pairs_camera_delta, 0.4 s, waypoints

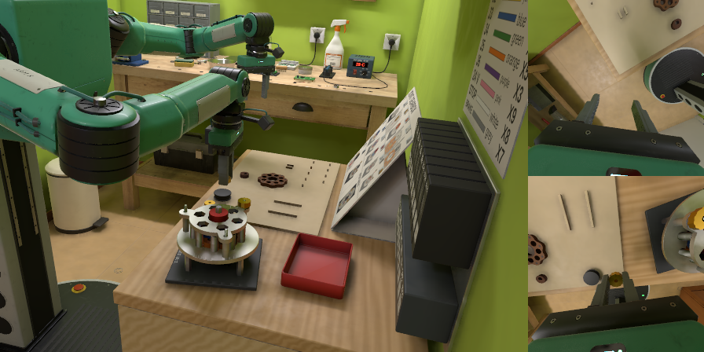R -86 2 974, -6 91 41, -21 39 -90, 23. L -29 -254 1354, -6 91 41, -84 17 -52, 60. Camera 503, 6 -91 -41

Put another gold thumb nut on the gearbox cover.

R: position x=+11 y=-38 z=-59 rotation rx=-0.1 ry=+0.0 rz=+0.2 grip=-5 | L: position x=+0 y=+0 z=+0
